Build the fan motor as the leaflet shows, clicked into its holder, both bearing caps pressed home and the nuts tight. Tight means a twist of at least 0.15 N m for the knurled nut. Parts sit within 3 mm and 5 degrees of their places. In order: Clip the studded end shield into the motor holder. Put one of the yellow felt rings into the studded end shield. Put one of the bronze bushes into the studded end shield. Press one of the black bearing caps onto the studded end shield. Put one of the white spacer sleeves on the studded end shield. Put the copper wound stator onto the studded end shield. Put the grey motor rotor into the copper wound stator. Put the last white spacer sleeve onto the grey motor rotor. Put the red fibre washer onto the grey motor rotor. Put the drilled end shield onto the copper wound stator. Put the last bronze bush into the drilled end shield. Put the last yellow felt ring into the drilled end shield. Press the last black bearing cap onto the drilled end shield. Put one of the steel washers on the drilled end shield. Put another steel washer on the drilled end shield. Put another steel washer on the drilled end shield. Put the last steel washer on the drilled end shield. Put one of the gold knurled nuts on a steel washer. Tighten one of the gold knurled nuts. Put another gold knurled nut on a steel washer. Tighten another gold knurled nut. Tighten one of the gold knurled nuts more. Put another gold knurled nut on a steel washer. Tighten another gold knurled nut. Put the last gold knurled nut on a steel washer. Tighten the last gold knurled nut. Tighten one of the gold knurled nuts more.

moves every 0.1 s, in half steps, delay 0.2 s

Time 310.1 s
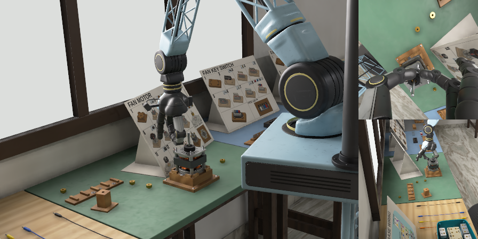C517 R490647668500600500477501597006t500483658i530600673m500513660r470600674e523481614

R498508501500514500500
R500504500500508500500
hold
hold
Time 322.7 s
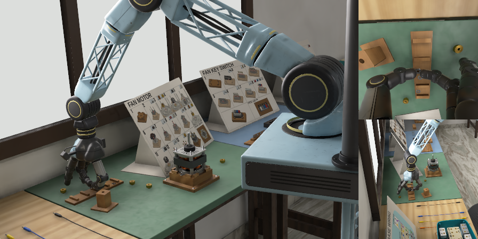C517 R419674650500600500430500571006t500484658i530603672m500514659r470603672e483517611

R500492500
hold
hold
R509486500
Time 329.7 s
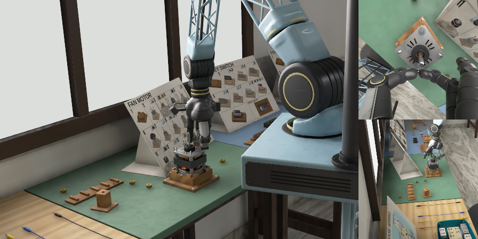C517 R512652669500600500488500599004t500485657i530600674m500512659r470601674e531480620

R500500500
hold
hold
Rt500502499m500497499
Rt500501500m500499500
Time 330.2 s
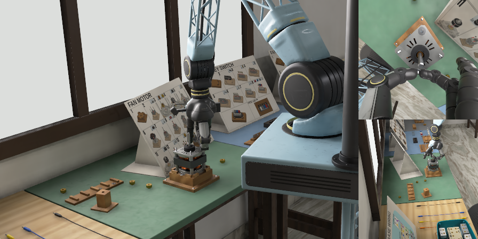C517 R512652669500600500488500599004t500485657i530600674m500512659r470601674e531480620

Rt500499500m500501500
hold
Rt500498500m500502500
Rt500498500
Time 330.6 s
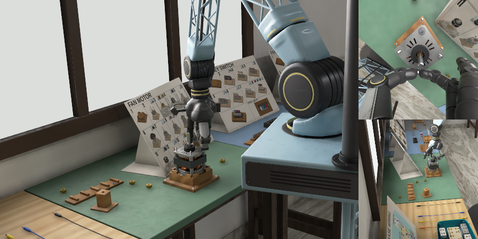C517 R512652669500600500488500599004t500485657i530600674m500513660r470601674e531480620

Rt500497500i500507496m500503500r500507496
Ri500515490r500515491
Ri500516489r500515490
Ri500515489r500512491
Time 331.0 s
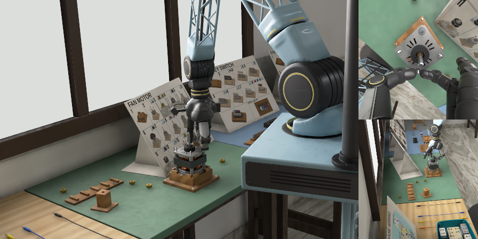C517 R512652669500600500488500599009t500483658i530604672m500515660r470605672e531480620

Ri500510492r500509492
Ri500507495r500511491
Ri500504497
R500498500r500505496
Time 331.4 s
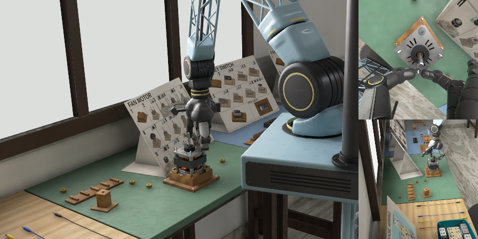C517 R512652669500600500488500599011t500482657i530621660m500516660r470617664e531480620

R500494500r500503497
R500486500
R500480500
R502476499
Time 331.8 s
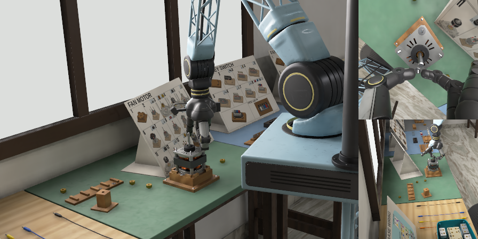C517 R512652669500600500488500599011t500482657i530624657m500516660r470623658e531479619

R502476499
R502476499
R500480500
R500488500
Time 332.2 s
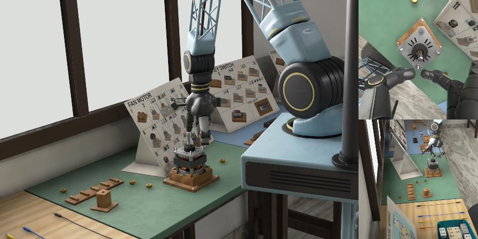C517 R512646669500600500488500599011t500482657i530624657m500516660r470625657e533476616

hold
hold
hold
R498480496
R496458491
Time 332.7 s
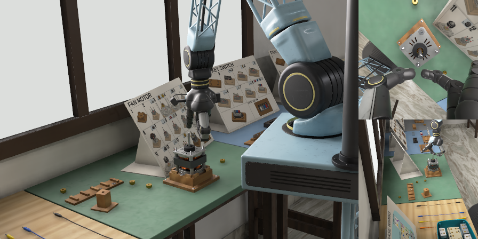C517 R512644669500600500488500599011t500482657i530624657m500516660r470625657e534475615

R485438481
R469434470500496500500
R445452461500490500500
R428478453499482498500
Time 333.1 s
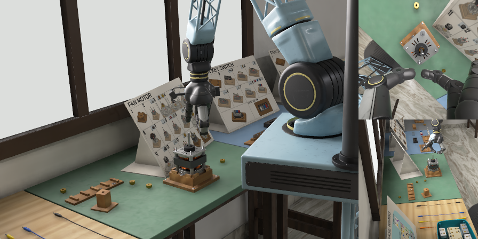C517 R510635667500600500488500599011t500482657i530624657m500516660r470625657e537469605

R419496451499480498500
R417504452500480500500
R419506451498480501500
R418508454498480501500
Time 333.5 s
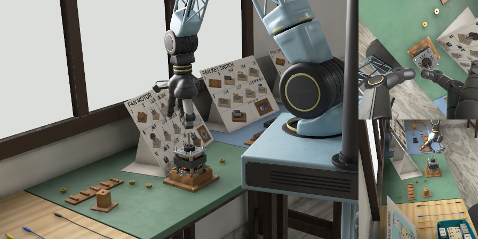C517 R494630657500600500476500597011t500482657i530624657m500516660r470625657e532469598

R414516466500480500500e463518501
R414528475500480500500e453528513
R416540494501480502500
R417546507499478503500
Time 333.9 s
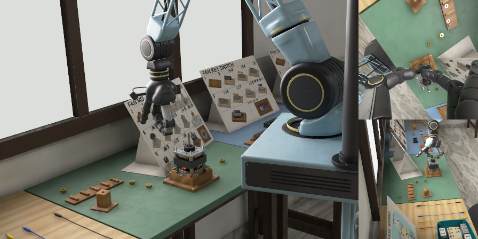C517 R476633648501600500461500592011t500482657i530624657m500516660r470625657e523473598

R420550512499478503500
R424552517501480502500
R422554518501478502500
R422552516501478502500
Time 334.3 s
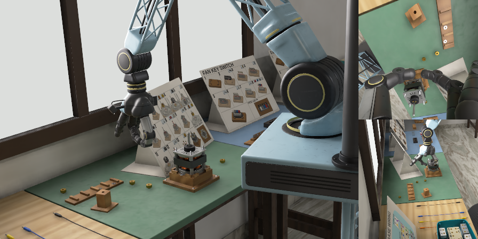C517 R456644650501600500445501584011t500482657i530624657m500516660r470625657e510484605

R422552518501480502500
R424552517501480502500
R424554517501478502500
R426558516501478502500
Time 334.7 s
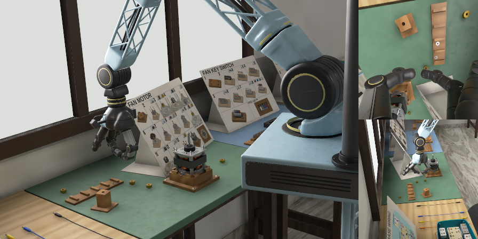C517 R442654653501600499434501575011t500482657i530624657m500516660r470625657e499497611

R437566516501484502500
R449572514
R469564510502498504500
R487548506
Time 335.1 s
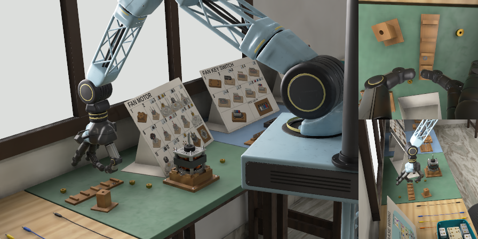C517 R427668656502600499424502566011t500482657i530624657m500516660r470625657e488513616

R497524503
R501508502
hold
hold
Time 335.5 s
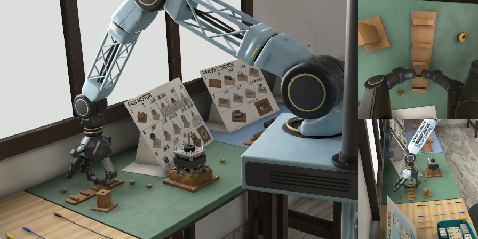C517 R424677658500600500424500565011t500482657i530624657m500516660r470625657e486518617

R500504500
R500510500
R500512500
R500510500
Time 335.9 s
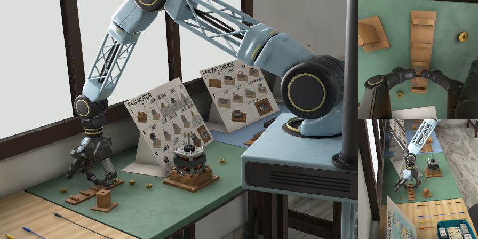C517 R424677658500600500424500565011t500482657i530624657m500516660r470625657e486519618

R500508500
R500508500
R500506500
R500504500
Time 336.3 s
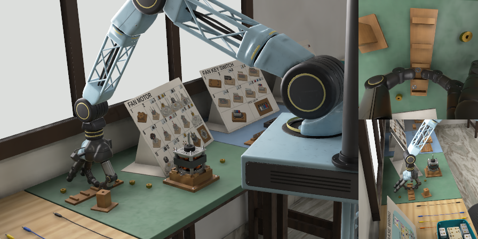C517 R424680658500600500424500565011t500482657i530624657m500516660r470625657e485521618

Rm500501501
hold
Rt500499501
hold
Rt500501501m500499501
Rt500504501m500496501
hold
Rt500505500m500495500
Rt500500499m500498499
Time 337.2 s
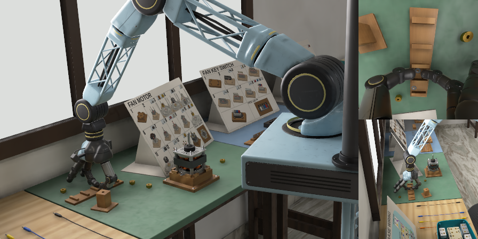C517 R424680658500600500424500565008t500483658i530624657m500514660r470625657e485521618

Rt500502498i500497503m500495497r500495504
Ri500493506r500493506
R502500499t500503498i500493506r500492506
R502496499i500492506m500495498r500492506
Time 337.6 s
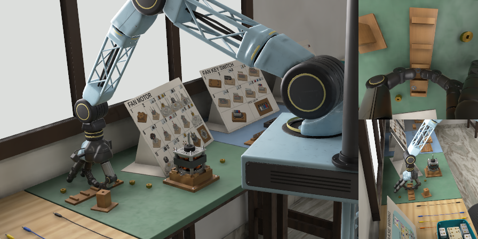C517 R424680658500600500424500565008t500483658i530621660m500514660r470621660e485521618

R502490499i500492506r500492506
R500486500i500493505r500492505
R500482500i500493505r500492505
R500482500r500492505
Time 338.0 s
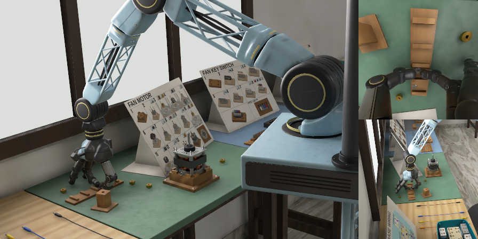C517 R424678657500600500424500565007t500483658i530612667m500514660r470611667e486519618

R500482500r500493504
R500482500r500494503
R498482501
R500486500
